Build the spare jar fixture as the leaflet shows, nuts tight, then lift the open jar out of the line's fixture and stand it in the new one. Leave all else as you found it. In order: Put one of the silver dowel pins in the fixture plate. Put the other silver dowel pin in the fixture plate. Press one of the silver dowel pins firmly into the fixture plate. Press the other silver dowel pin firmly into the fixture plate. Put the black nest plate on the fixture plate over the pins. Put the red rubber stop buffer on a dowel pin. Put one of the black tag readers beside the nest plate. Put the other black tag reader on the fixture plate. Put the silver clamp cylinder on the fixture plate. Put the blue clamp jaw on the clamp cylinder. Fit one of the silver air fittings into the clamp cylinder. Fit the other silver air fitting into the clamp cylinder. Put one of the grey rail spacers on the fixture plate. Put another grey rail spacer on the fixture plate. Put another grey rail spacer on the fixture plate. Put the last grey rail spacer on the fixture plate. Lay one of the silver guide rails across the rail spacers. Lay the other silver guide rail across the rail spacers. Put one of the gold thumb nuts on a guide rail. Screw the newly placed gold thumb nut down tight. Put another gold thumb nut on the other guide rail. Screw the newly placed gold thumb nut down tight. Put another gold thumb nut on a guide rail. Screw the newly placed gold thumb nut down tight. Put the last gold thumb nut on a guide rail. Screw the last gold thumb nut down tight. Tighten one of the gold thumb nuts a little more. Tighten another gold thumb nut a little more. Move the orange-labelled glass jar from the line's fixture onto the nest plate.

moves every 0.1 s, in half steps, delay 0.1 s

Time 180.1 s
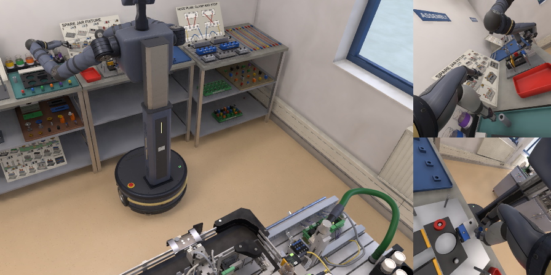C541 R371792765499600504590502457002t515534625i516557625m506545564r490542558l478541552e420727789 L287775760533586538444550434096t515512623i521394624m504394625r487393622l472396602e310761675

hold
R500500500
hold
hold
hold
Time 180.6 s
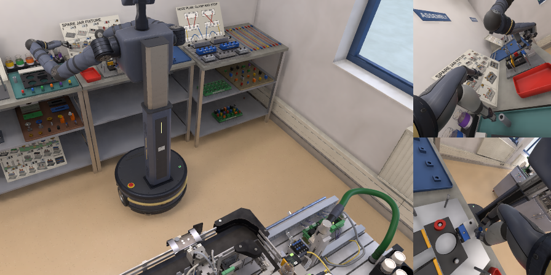C541 R371792765499600503590502457002t515534625i516557626m506545564r490542558l478541552e420727789 L287775760533586538444550434096t515512623i521394624m504394625r487393622l472396602e310761675

R502500501
hold
R500500503
hold
R500500503
hold
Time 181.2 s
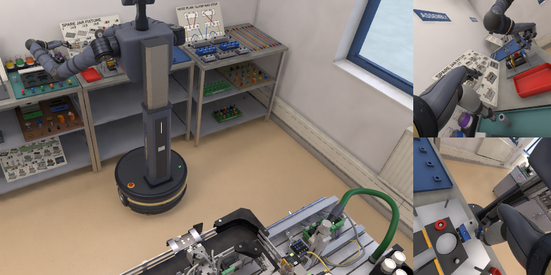C541 R371791765499600503590502457002t515534625i516557626m506545564r490542558l478541552e420726789 L287775760533586538444550434096t515512623i521394624m504394625r487393622l472396602e310761675

R499504502
hold
R500506500
hold
R500500500
